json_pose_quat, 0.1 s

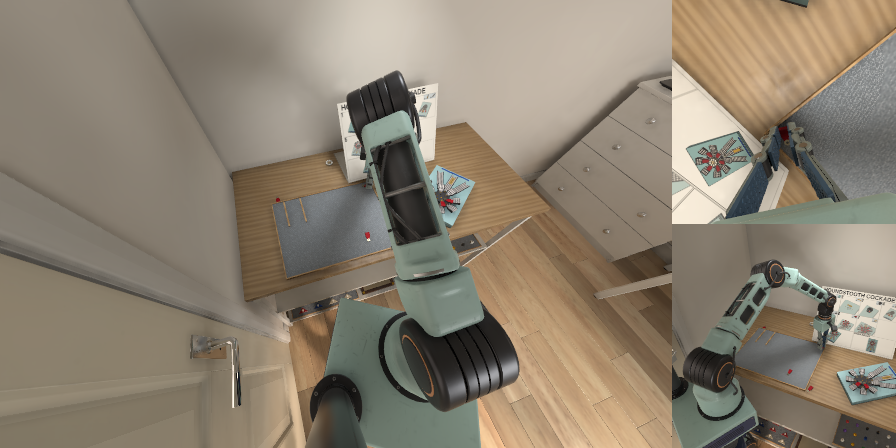R 619 151 35, 0 0 -100, -100 -9 0, 15. Base. Camera -14 150 731, 50 11 -86, 22 -98 0
{"arm": {"position": [0.619, 0.151, 0.035], "rotation": [0.001, -0.739, 0.674, 0.001], "gripper": 0.015}, "base": [0.000, 0.000, 0.000]}

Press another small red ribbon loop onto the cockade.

{"arm": {"position": [0.619, 0.151, 0.048], "gripper": 0.000}}
